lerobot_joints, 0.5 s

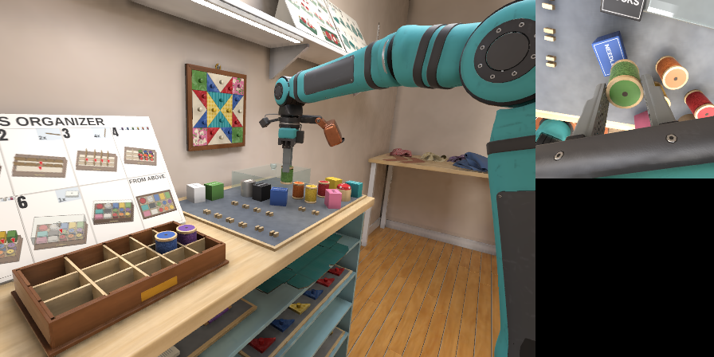R joints 45 9 87 0 83 130, 546 -493 977, 0 -1 -100, 7 -100 1, 38. Camera 365 355 1136, 27 -94 -22, -96 -28 4
{"j1.pos": 45.4, "j2.pos": 9.0, "j3.pos": 87.5, "j4.pos": -0.3, "j5.pos": 83.0, "j6.pos": 130.5, "grip.pos": 34}

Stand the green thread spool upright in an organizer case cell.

{"j1.pos": 35.4, "j2.pos": 3.9, "j3.pos": 93.7, "j4.pos": -0.1, "j5.pos": 82.0, "j6.pos": 132.9, "grip.pos": 30}
